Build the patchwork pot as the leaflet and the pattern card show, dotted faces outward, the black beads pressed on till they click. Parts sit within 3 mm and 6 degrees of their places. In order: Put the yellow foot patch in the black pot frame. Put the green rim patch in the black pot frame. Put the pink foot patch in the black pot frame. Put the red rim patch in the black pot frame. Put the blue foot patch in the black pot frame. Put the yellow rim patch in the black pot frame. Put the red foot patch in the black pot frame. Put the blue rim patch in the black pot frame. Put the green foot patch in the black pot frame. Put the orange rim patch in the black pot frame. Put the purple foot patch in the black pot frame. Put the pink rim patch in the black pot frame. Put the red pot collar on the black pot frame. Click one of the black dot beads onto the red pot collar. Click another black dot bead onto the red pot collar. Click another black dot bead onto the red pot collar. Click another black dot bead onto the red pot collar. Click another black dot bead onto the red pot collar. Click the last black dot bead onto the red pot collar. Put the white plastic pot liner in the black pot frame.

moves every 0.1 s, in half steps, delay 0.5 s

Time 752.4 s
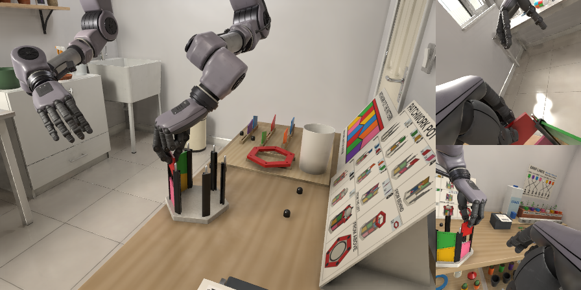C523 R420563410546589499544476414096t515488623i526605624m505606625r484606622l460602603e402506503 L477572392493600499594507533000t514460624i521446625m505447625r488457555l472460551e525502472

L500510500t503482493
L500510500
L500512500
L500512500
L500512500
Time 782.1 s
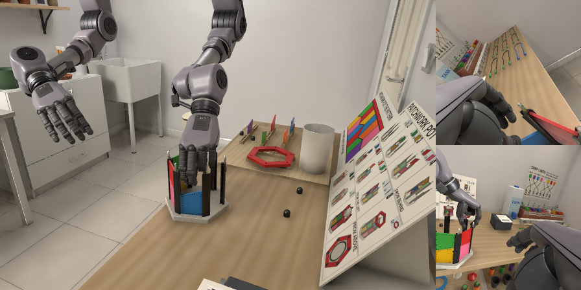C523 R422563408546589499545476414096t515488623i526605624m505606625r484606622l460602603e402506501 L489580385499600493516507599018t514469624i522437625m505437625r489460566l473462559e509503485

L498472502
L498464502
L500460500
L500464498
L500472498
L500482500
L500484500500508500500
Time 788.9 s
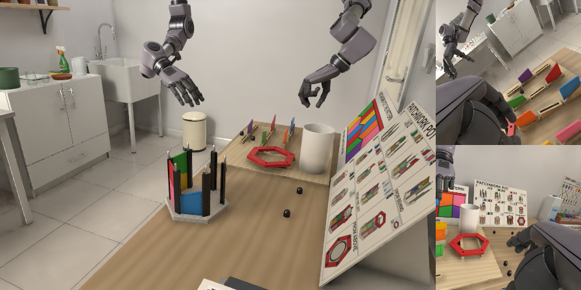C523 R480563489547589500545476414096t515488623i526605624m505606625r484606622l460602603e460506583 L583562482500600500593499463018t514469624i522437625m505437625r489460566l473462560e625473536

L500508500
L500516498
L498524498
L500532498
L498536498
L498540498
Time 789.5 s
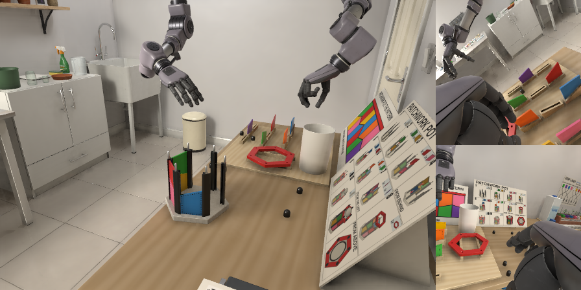C523 R480563489547589500546476414096t515488623i526605624m505606625r484606622l460602603e460506582 L582562482500600500593499463018t514469624i522437625m505437625r489460566l473462560e624474536

L498542498
L498542498500502500500
L498542496
L500540496
L500540496
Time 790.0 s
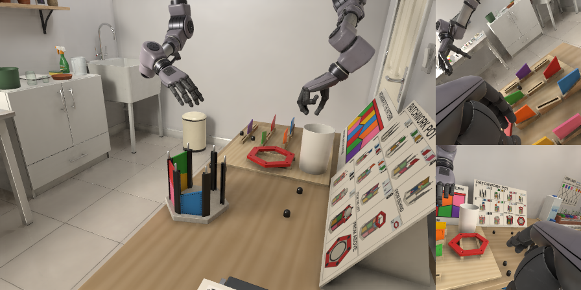C523 R480563489546589500546476414096t515488623i526605624m505606625r484606622l460602603e460506582 L582571481500600500593500463018t514469624i522437625m505437625r489460566l473462560e616483537

L498542498
L498538500
L500534502
L500526500
L500520500
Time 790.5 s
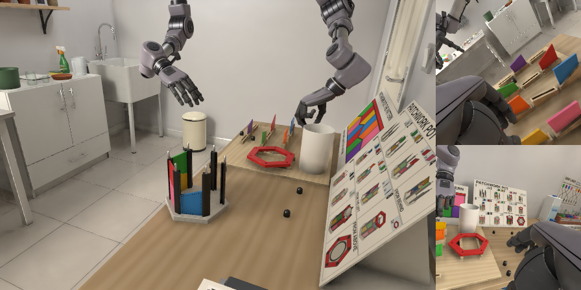C523 R479563489546589500546476414096t515488623i526605624m505606625r484606622l460602603e460506582 L582581481500600500593500462018t514469624i522437625m505437625r489460566l473462560e608489535

hold
L500502502
hold
hold
hold
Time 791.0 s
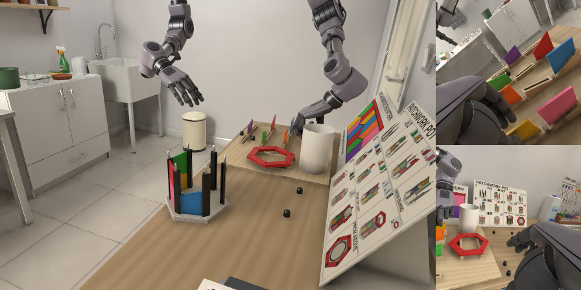C523 R480563489546589500546476414096t515488623i526605624m505606625r484606622l460602603e460506582 L582591481500600500593500462018t514469624i522437625m505437625r489460566l473462560e600494532

hold
L500500498
hold
L500500498
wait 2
Lt501497500i500503500m500503500
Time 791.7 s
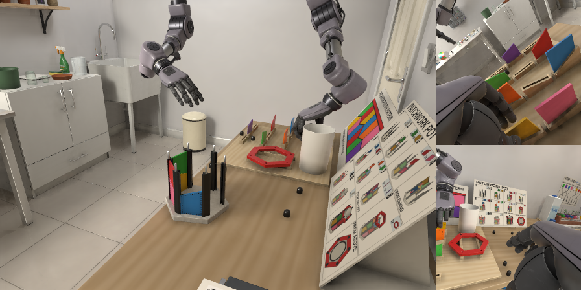C523 R480563489547589500546476414096t515488623i526605624m505606625r484606622l460602603e460506582 L582592481500600500593500462018t514469624i522437625m505437625r489460566l473462560e599495532

Lt501495500i500504500m500505500
Li500505500m500505500
Lt500496500i500505500m500505500
Lt500496500i500505500m500505500
Lt500496500i500505500m500505500
Lt500496500i500505500m500505500
Lt500498499i500501499m500501499
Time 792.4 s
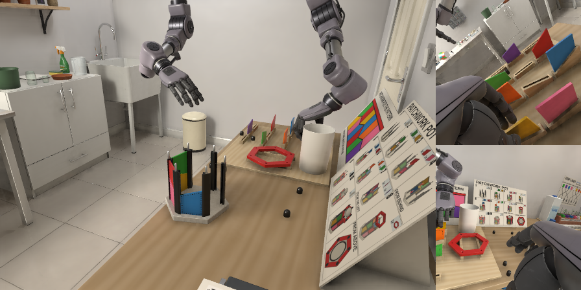C523 R480563489546589500546476414096t515488623i526605624m505606625r484606622l460602603e460506582 L581592480500600500593500462013t515467624i522439625m505439625r489460566l473462560e599495531

Lt501491497i500503498m500503498r500500499l500500498
Lt502484494i500506497m500506496r500500497
Lt502483493i499508497m500507496l500500497
Lm500508496r500500497
Lt501485494i499509497r500500497l500500498
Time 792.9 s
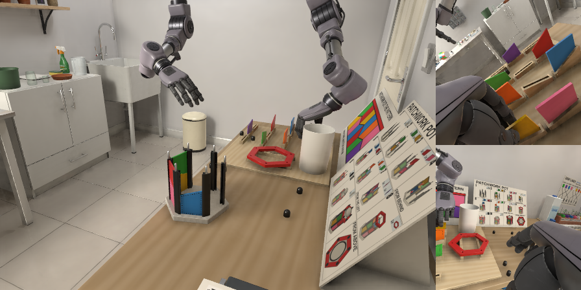C523 R480563489546589500546476414096t515488623i526605624m505606625r484606622l460602603e460506582 L581592480500600500593500462002t515462625i521446626m505446626r489460566l473462560e599495531

Ll500500498
Lr500500497l500500498
hold
Lr500499497l500499498
L500498500
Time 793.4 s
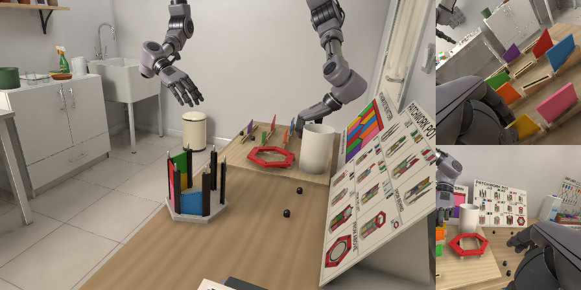C523 R480563489546589500546476414096t515488623i526605624m505606625r484606622l460602603e460506582 L582592480500600500593500462000t515460624i521446625m505446625r489460563l473462557e599495531

L500492500
L502486500t502485494r500499499l500499498
L502480500
L500474500
L500472500r500499499l500499499
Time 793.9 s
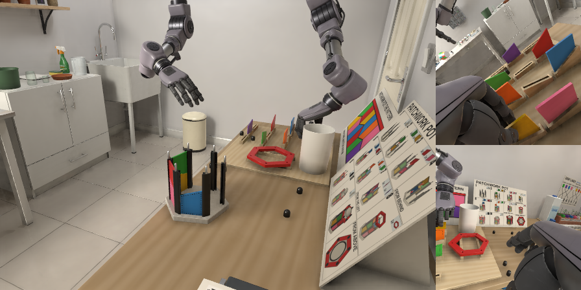C523 R480563489546589500546476414096t515488623i526605624m505606625r484606622l460602603e460506582 L581592480500600500593500462000t515460624i521446625m505446625r489460559l473462554e599495531

L502470502
L500468500
L500468500
L498470498
L500470498
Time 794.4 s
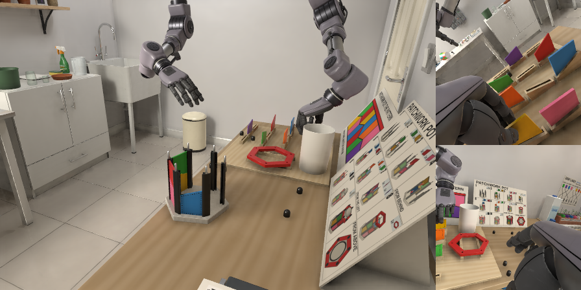C523 R480563489547589500546476414096t515488623i526605624m505606625r484606622l460602603e460506582 L582587480500600500593500462000t515460624i521446625m505447625r488458557l472460551e604492534

L498470498
L500472500500494500500
L500472500500486500500
L502472500500478502500
L500470500500470502500
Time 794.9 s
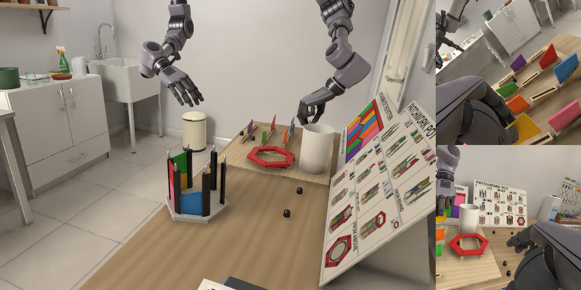C523 R480563489547588500546476414096t515488623i526605624m505606625r484606622l460602603e460506582 L581578480500600500593500462000t515460624i521446625m505447625r488457556l472460551e611487536

L496470498500468500500
L490472497500466500500
L483474493500464502500
L481478492500464502500
L479484490500466500500
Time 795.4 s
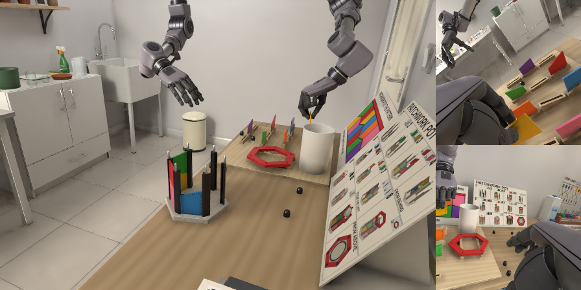C523 R479563489547589500546476414096t515488623i526605624m505606625r484606622l460602603e460506582 L581571480500600500596500471000t515460624i521446625m505447625r488457556l472460551e618481538

L475488488500466500500
L473492488500466500500
L473494488498466500500
L473494488498466500500
L475492488500466500500
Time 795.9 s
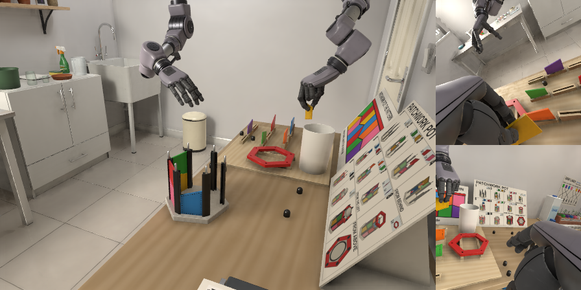C523 R480563489547588500546476414096t515488623i526605624m505606625r484606622l460602603e460506582 L578563479500600500600500504000t515460624i521446625m505447625r488457556l472460551e626472540

L475494486500464500500
L473494486498464500500
L471494486498466500500
L471494486500464500500
L473494486500466500500
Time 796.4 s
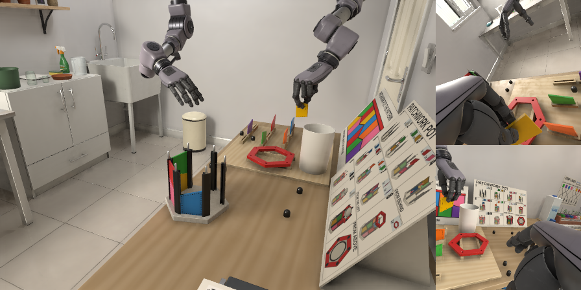C523 R480563489546589500546476414096t515488623i526605624m505606625r484606622l460602603e460506582 L571561475500600501592500539000t515460624i521446625m505447625r488457556l472460551e622476549

L473494488500466498500
L473494486498466498500
L473494486498464500500
L475494486500464500500
L475494486500466500500
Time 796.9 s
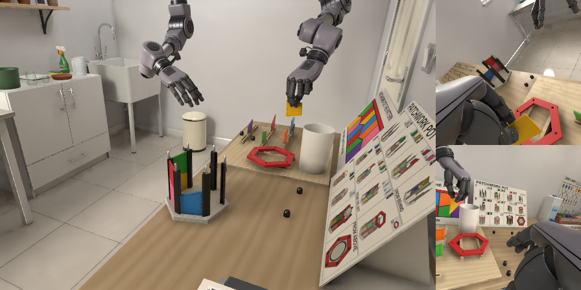C523 R480563489546589500546476414096t515488623i526605624m505606625r484606622l460602603e460506582 L564559472500600501576500565000t515460624i521446625m505447625r488457556l472460551e613484556

L473496486500466498500
L473496488500466498500
L473494488500468500500
L475496490500470500500
L479498492500474498500
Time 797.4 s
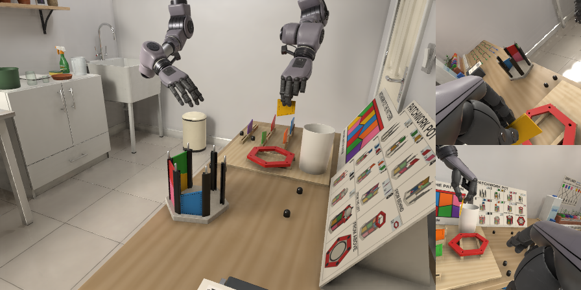C523 R480563489546589500546476414096t515488623i526605624m505606625r484606622l460602603e460506582 L557557468500600500551500586000t515460624i521446625m505447625r488457556l472460551e596494564

L483498493500482498500t503486495i499510496m500507497
L492498497500488500500
hold
hold
L500500500
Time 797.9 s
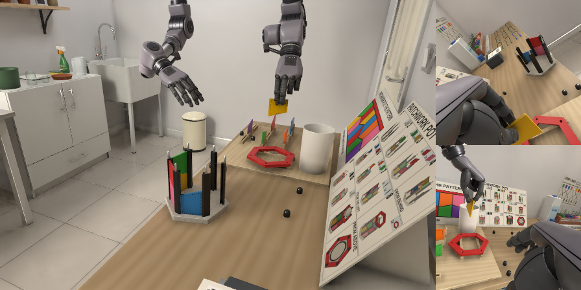C523 R480563489546589500546476414096t515488623i526605624m505606625r484606622l460602603e460506582 L550556465499600500522500598000t515460624i521446625m505447625r488457556l472460551e575501567

hold
B503499500
B509498500
B518495500
B528493499
B537491499
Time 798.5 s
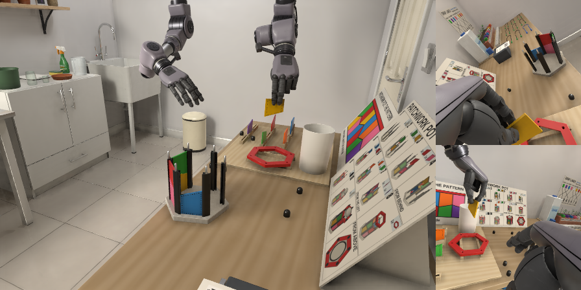C523 R480563489546589500546476414096t515488623i526605624m505606625r484606622l460602603e460506582 L547556464500600500512500599000t516461624i521446625m505447625r488457556l472460551e568502567

B545489499
B552486499
B557485498
B562484498
B564484498
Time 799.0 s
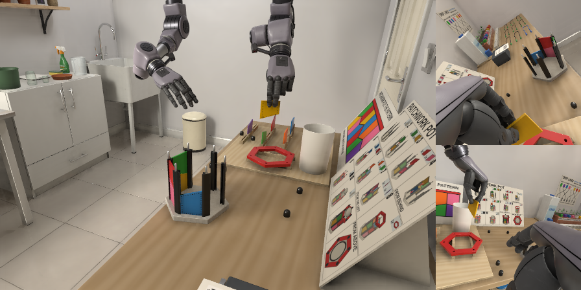C523 R474563482546589500545476414096t515488623i526605624m505606625r484606622l460602603e456506576 L542556457500600500512500599000t516461624i521446625m505447625r488457556l472460551e564502561

Lt501485494m500506497 B565483499
B565483499
B564484498
B560485498
B555486499
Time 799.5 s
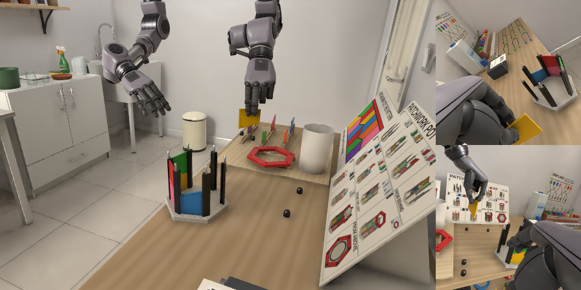C523 R455563456547589499545476414096t515488623i526605624m505606625r484606622l460602603e438506552 L523556431500600500513500599000t516461624i521446625m505447625r488457556l472460551e547502536

B551487499
B543489499
B535491499
B527493499
B518495499
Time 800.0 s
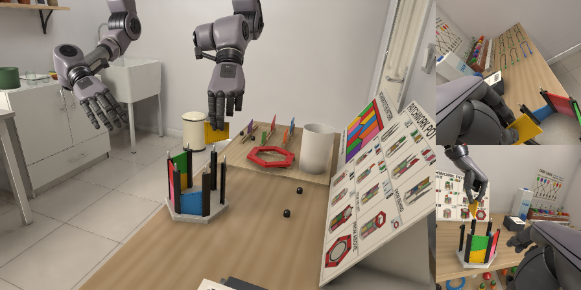C523 R432563425547589499544476414096t515488623i526605624m505606625r484606622l460602603e413506518 L499556399500600500513500599000t515460624i521446625m505447625r488457556l472460551e521502501

hold
hold
hold
hold
hold
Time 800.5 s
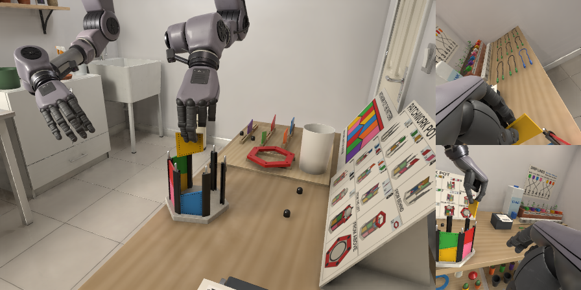C523 R420563410546589499544476414096t515488623i526605624m505606625r484606622l460602603e402506504 L487556384500600500514500599000t515460624i521446625m505447625r488457556l472460551e510502486

hold
hold
L502502500498502500500
L506504501494504503500
L508506501492504503500
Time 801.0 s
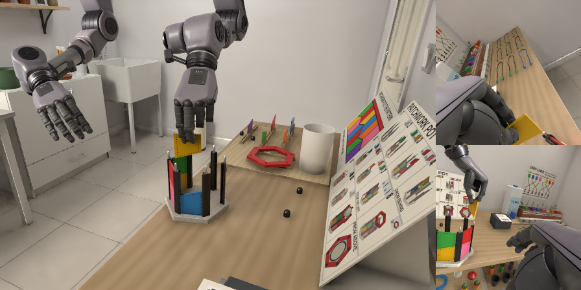C523 R420563410546589499544476414096t515488623i526605624m505606625r484606622l460602603e402506504 L488556384500600500514500599000t515460624i521446625m505447625r488457556l472460551e510502486

L506508501492504503500
L506508501492504503500
L506506501492504503500
L504508500
L500512500
L498512500
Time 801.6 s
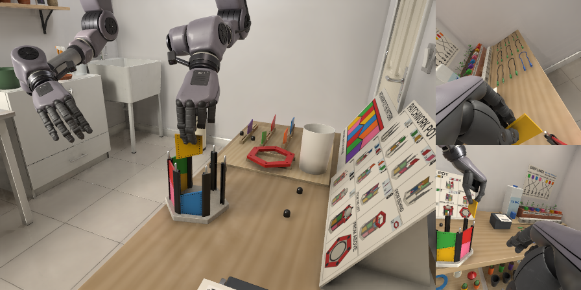C523 R420563410547589499544476414096t515488623i526605624m505606625r484606622l460602603e402506504 L489556384499600497516503599000t515460624i521446625m505447625r488457556l472460551e513502487

L500512500
L500510498
L500510500
L500512502
L500512502
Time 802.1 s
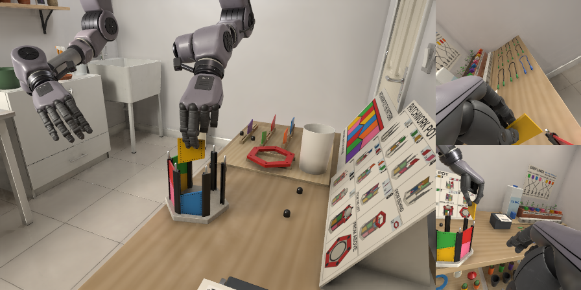C523 R420563410546589499544476414096t515488623i526605624m505606625r484606622l460602603e402506504 L490559384497600492518508598000t515460624i521446625m505447625r488457556l472460551e515501489

L500506500
hold
hold
hold
hold
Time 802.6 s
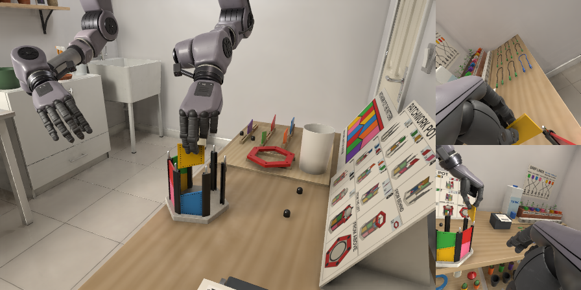C523 R420563410546589499544476414096t515488623i526605624m505606625r484606622l460602603e402506504 L490562384497600492518508598000t515460624i521446625m505447625r488457556l472460551e515501488

hold
L500500502
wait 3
L500502500
L500504500
L500506500498500500500
L500506498
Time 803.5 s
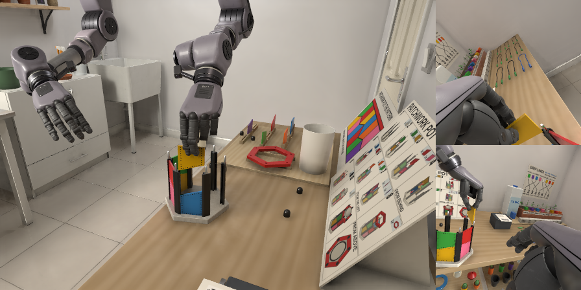C523 R420563410546589499544476414096t515488623i526605624m505606625r484606622l460602603e402506504 L490563384497600492518508598000t515460624i521446625m505447625r488457556l472460551e515501489

L500506500
L500508500
L500510500
L498508498
L498506498
L498508500
